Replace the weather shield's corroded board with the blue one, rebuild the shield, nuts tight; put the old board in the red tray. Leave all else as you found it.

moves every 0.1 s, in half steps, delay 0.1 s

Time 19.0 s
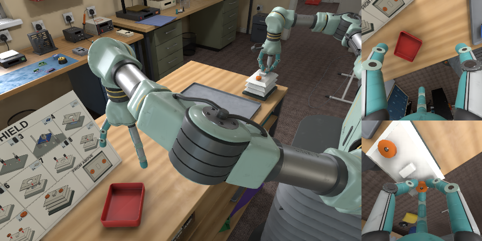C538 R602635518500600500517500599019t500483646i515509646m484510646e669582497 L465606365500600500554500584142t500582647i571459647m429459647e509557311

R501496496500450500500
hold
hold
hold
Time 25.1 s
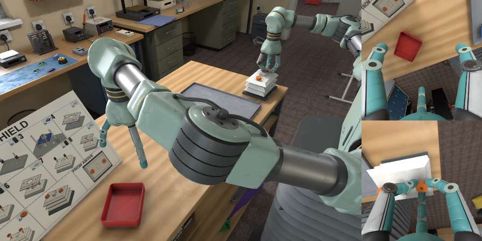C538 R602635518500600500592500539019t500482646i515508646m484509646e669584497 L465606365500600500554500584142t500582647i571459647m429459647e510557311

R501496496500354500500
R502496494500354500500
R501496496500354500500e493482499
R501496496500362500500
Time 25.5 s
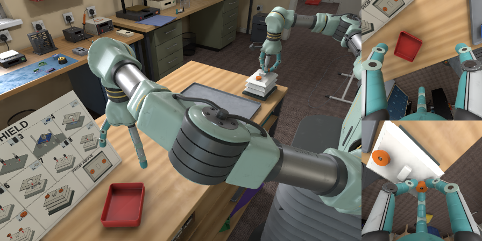C538 R602635518500600500538500592019t500482646i515509646m484509646e669583497 L464606365500600500554500584142t500582647i571459647m429459647e510557311

R501496496500404500500
R501496496500450500500
hold
hold
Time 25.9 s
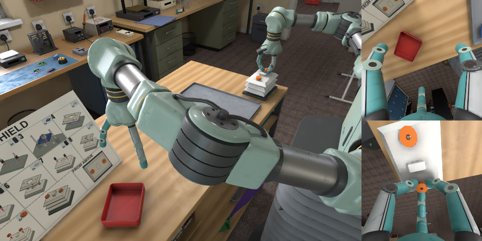C538 R602635518500600500485500599019t500482646i514509646m483509646e669581497 L465606365500600500554500584142t500582647i571459647m429459647e510557311

hold
hold
hold
R503496497500516500500t500507496i491494495m510494495
R503496497500536500500t500502499i497498499m504498499
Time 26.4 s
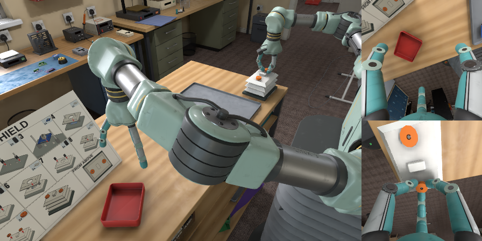C538 R602635518500600500485500599019t500482646i514509646m483509646e669581497 L465606365500600500554500584142t500582647i571459647m429459647e510557311

R503496497500576500500t500499500i500501500m499500500
R503496497500612500500t500498500i501502500m498500500
R503496497500636500500t500497500i502502500m496501500
R503496497500644500500t500496500i502503499m496501499
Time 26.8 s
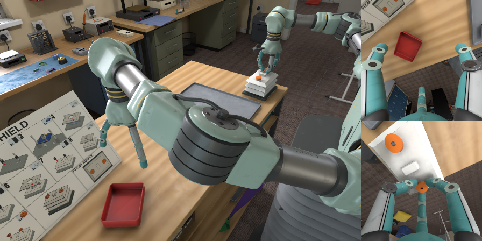C538 R602635518500600500523500597023t500481646i517509647m483510647e669582497 L465606365500600500554500584142t500582647i571459647m429459647e510557311

R503496497500644500500
R500496497500644500500t500498500i502502500m498501500
R500498497500644500500t500498500i503501500
R500498497500644500500i502501501m499501501
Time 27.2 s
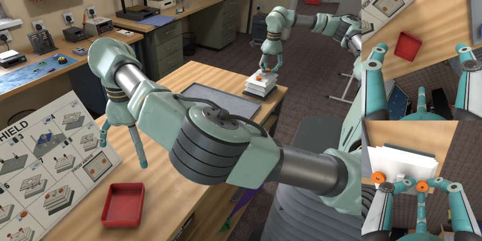C538 R602635518500600500590500544030t500477646i519512646m479511646e669584497 L465606365500600500554500584142t500582647i571459647m429459647e510557311

R500498497500644500500
R501496498501644498500
R503496497501644498500i501500500
R503496497501644498500e493506502
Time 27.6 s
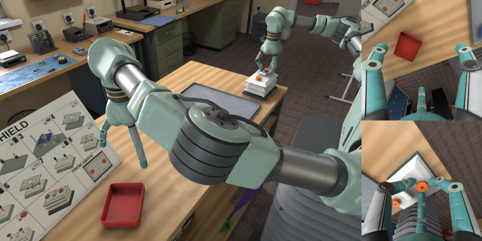C538 R602635518500600500591500459033t500476646i521513647m478512647e669586497 L465606365500600500554500584142t500582647i571459647m429459647e510557311

R501496496500644500500t500499501
R501498498500646500500
R501498498500646500500
R501498498500646500500
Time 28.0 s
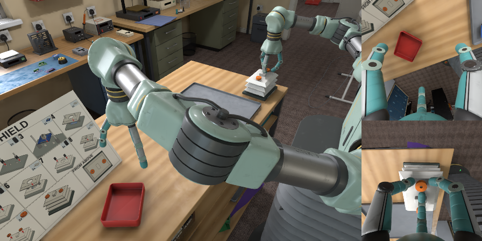C538 R602635518500600500526500403034t500475647i522513647m479512647e668587497 L465606365500600500554500584142t500582647i571459647m429459647e509557311

R500496497502644501500
R500496497500644500500
R500496497500644500500
R500498497500644500500e487506502
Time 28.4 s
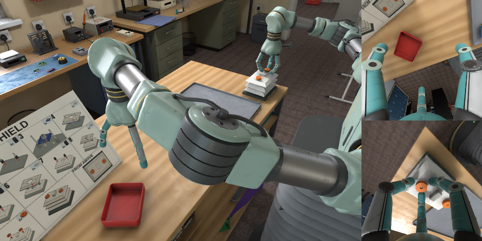C538 R602635518500600500433500426034t500475647i522513647m478512647e668590498 L465606365500600500554500584142t500582647i571459647m429459647e509557311

R500498497500644500500
R500498497500644500500
R500496497500644500500
R501496496500636500500
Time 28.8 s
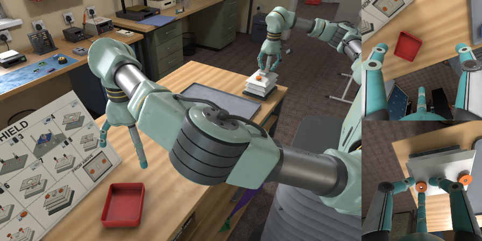C538 R601635518500600500400500494034t500475647i522512646m478512647e668591498 L465606365500600500554500584142t500582647i571459647m429459647e510557311

R500498497500596500500
hold
R501498498500514500500
hold
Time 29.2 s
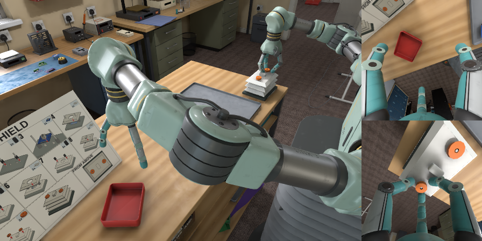C538 R601635518500600500416500555034t500475647i522512646m478512647e667593498 L464606365500600500554500584142t500582647i571459647m429459647e510557311

hold
R501496498500498500500t500505500i497498500m504498500
R501496498500496500500t500506500i496498500m505498500
R500496497500494500500t500506500i496498500m505498500
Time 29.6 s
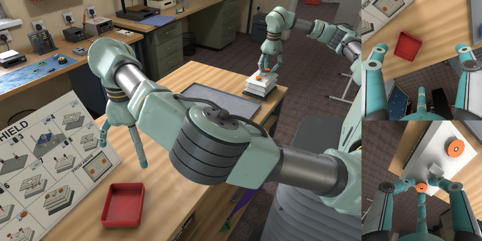C538 R602635518500600500416500555028t500478647i520511646m481511647e667593498 L465606365500600500554500584142t500582647i571459647m429459647e510557311

R501496496500492500500t500506500i496498500m505497500
R501496496500492500500t500506500i496498500m505497500
R501496496500482500500t500501499i496498500m501500499
R500498497500444500500t500502499i500499500m503498499
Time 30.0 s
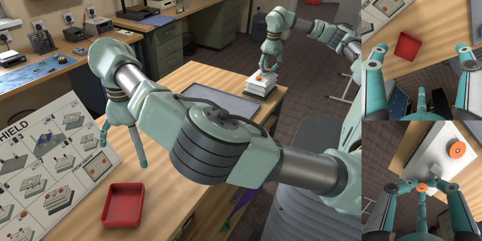C538 R602635518500600500414500551022t500482648i516510647m483510648e667593498 L465606365500600500554500584142t500582647i571459647m429459647e510557311

R500498497500398500500t500507497i495496497m509495496
R501498498502366501500t500511496i491493495m514492494
R503496497502356501500i491494495m512494494
R501496496502354501500t500511495i490494494m513493493
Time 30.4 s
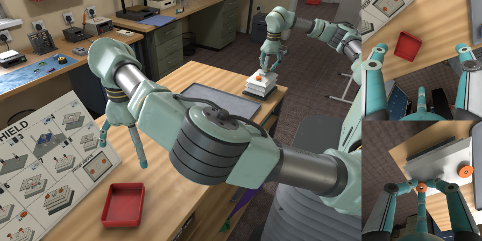C538 R602635518500600500400500493020t500483647i515509646m484509647e668592498 L465606365500600500554500584142t500582647i571459647m429459647e510557311

R500496497500354500500t500512495i488493494m514492493
R500496497500354500500t500513494i488492493m515491492
R500496497500354500500
R500496497500354500500
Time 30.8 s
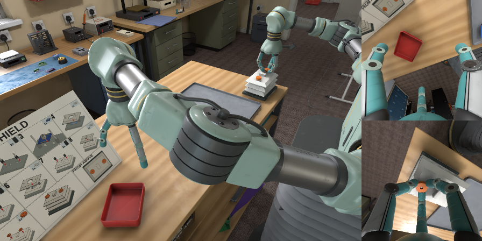C538 R602635518500600500452500412019t500483647i515509646m484509647e668589498 L465606365500600500554500584142t500582647i571459647m429459647e510557311

R498496496500354500500
R498496496500354500500
R500496494500352500500
R500496494500352500500
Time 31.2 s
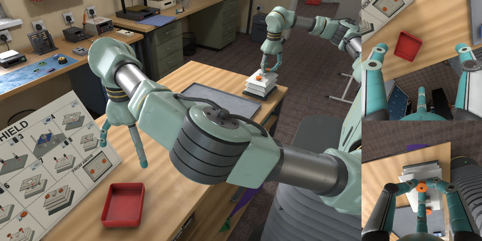C538 R602635518500600500538500408019t500483647i515509646m485509647e668587497 L465606365500600500554500584142t500582647i571459647m429459647e510557311

R500496494500352500500e498484499
R500496494500354500500
R500496494500354500500
R500496494500354500500 L501498496
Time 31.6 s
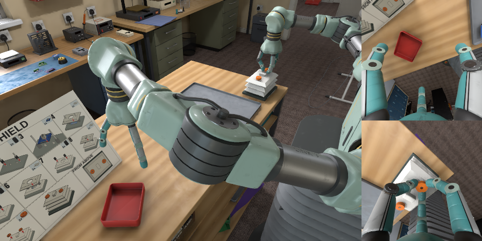C538 R602635518500600500596500472019t500483647i516509646m485510647e669585497 L465606365500600500554500584142t500582647i571459647m429459647e510557311

R500496494500352500500
R501496496500352500500
R501496496500354500500i487491493m513489492
R501494496500354500500
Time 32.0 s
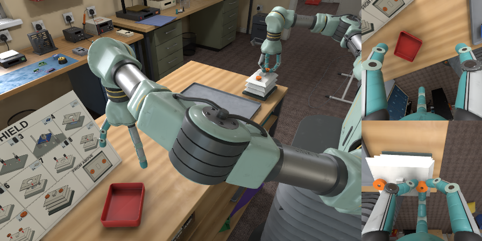C538 R602635518500600500587500549019t500483647i516509646m485510647e669584497 L464606365500600500554500584142t500582647i571459647m429459647e510557311

R501494496500354500500
R501494496500354500500
R501494496500362500500
R501496496500402500500
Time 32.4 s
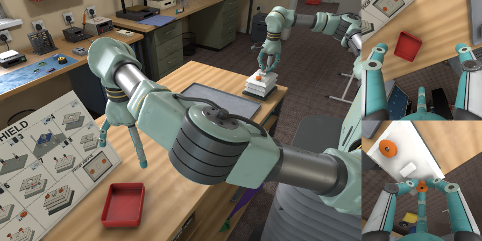C538 R602635518500600500507500600019t500483647i516509646m484509647e669582497 L464606365500600500554500584142t500582647i571459647m429459647e510557311

hold
R501496496500486500500
Rt500509496i491494495m510492494
Rt500510496i490493495m511491494
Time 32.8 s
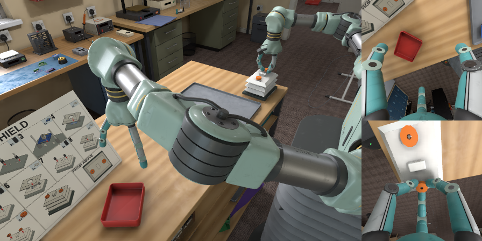C538 R602635518500600500485500599020t500483647i515509646m484509647e669581497 L464606365500600500554500584142t500582647i571459647m429459647e510557311

R501494496500504500500t500508497i492494496m509493496
R503496497500516500500t500503499i497498499m504497499
R503496497500536500500t500499500i501500500m499500500e494494500
R501496496500572500500t500498500i502501500m499501500
R501496496500608500500t500497499i502502499m497501499
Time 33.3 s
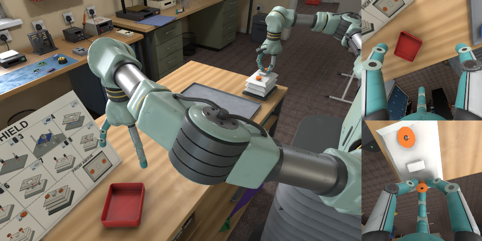C538 R602635518500600500498500600022t500482647i517510647m483511648e669581497 L464606365500600500554500584142t500582647i571459647m429459647e510557311

R501498496500630500500t500496499i503502499m496501499
R500498497500638500500t500494500i505503500m495502499
R501498498500640500500t500495500m497501500
R501496498500642500500i502501501
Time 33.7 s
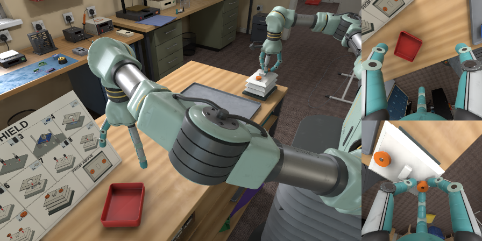C538 R602635518500600500560500580030t500478647i520512646m480512647e669582497 L464606365500600500554500584142t500582647i571459647m429459647e510557311

R503496497501642498500
R503496497501640498500
R503496497500640500500
R501498498502640501500
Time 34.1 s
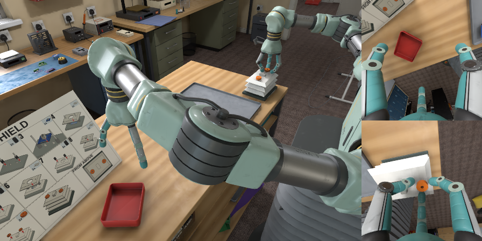C538 R602635518500600500600500495035t500475647i522513647m478513647e669585497 L464606365500600500554500584142t500582647i571459647m429459647e509557311

R501496498500640500500
R500498497500640500500
R500496497500640500500
R500496497500640500500e490502502
